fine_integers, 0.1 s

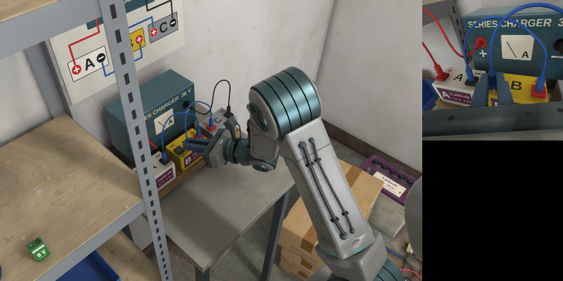R 616 20 137, 85 46 -25, 47 -88 -2, 12. Base. Camera -16 404 907, 56 -41 -72, -59 -81 -1
61588,1973,13682,-22058,-5325,-16941,1166,0,0,0

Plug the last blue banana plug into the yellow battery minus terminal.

63477,2701,13951,-21865,-5611,-17102,0,5,0,0
